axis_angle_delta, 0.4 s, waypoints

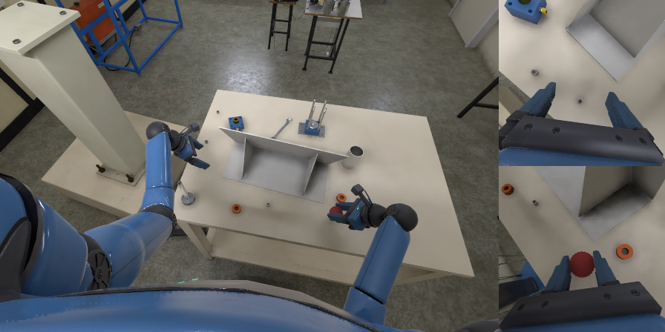R 450 -227 68, 31 48 -82, 85 -53 0, 42. L 593 307 61, 27 -44 -86, -86 -52 0, 94. Base. Head 11 57. Camera 99 14 833, 53 10 -84, 19 -98 0

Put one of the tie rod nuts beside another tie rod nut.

right position: 0.0 0.0 0.0; rotation: 0.98 0.17 0.08 0.1; gripper: 3.3
left position: -0.2 0.3 -0.6; rotation: -0.14 -0.11 0.98 22.0
